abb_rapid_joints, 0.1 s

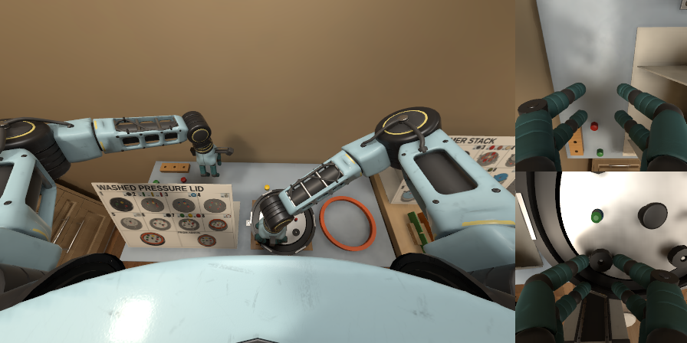R joints 81 16 -129 121 63 -59 -152, 222 -44 94, -9 1 -100, -6 -100 0, 25, tips 19 -21 131, 19 21 132, -19 21 131, -19 -21 131. L joints 81 42 -107 98 79 -69 58, 460 171 156, 0 0 -100, -100 3 0, 34, tips 18 25 131, 19 -25 131, -19 -25 131, -19 25 131. Torso joints 906. Base. Head 0 60. Camera 121 1 729, 49 0 -87, 0 -100 0
T_ROB_R: MoveAbsJ [80.7,15.6,-128.8,120.7,62.5,-58.7,-152.0], vmax, fine, tool0;
T_ROB_R: g_MoveTo 25.4;
T_ROB_R: Set_thumb [18.6,-20.8,131.2];
T_ROB_R: Set_index [18.6,20.8,131.6];
T_ROB_R: Set_middle [-18.6,20.7,131.2];
T_ROB_R: Set_ring [-18.6,-20.8,131.2];
T_ROB_L: MoveAbsJ [81.1,41.7,-106.6,98.1,79.3,-68.9,57.8], vmax, fine, tool0;
T_ROB_L: g_MoveTo 34.1;
T_ROB_L: Set_thumb [18.3,25.3,130.9];
T_ROB_L: Set_index [18.6,-25.0,131.2];
T_ROB_L: Set_middle [-18.6,-24.5,130.8];
T_ROB_L: Set_ring [-18.6,24.7,130.9];
Set_torso [906.4];
Set_base [0.0,0.0,0.0];
Set_head [0.0,60.3];

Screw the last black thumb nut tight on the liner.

T_ROB_R: MoveAbsJ [76.1,18.7,-125.0,120.6,59.0,-61.4,-129.1], vmax, fine, tool0;
T_ROB_R: g_MoveTo 7.1;
T_ROB_R: Set_thumb [18.5,-16.2,130.2];
T_ROB_R: Set_index [18.6,13.8,130.1];
T_ROB_R: Set_middle [-18.6,14.6,130.2];
T_ROB_R: Set_ring [-18.6,-14.7,130.3];
T_ROB_L: g_MoveTo 33.9;
T_ROB_L: Set_thumb [18.3,26.0,131.0];
T_ROB_L: Set_index [18.6,-24.9,131.3];
T_ROB_L: Set_middle [-18.6,-24.2,131.2];
T_ROB_L: Set_ring [-18.6,24.5,131.0];
Set_base [0.2,0.2,0.0];
